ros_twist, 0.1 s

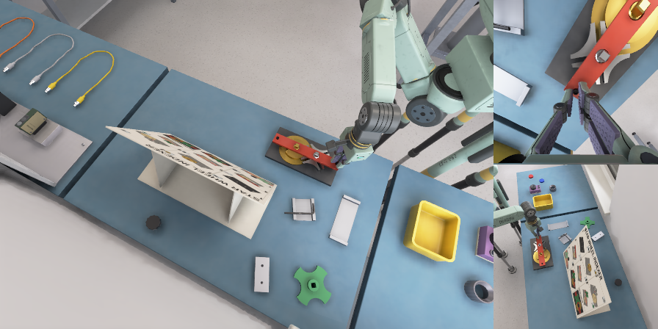R 517 174 59, 0 0 -100, 16 -99 0, 9. Base. Camera 823 507 776, -1 -40 -92, -100 -2 2

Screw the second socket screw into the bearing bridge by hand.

twist: {linear: {x: -0.001, y: 0.004, z: 0.000}, angular: {x: 0.03, y: -0.03, z: -0.77}}
gripper: {position: 0.007}
cmd_vel: {linear: {x: 0.000, y: 0.000}, angular: {z: 0.00}}
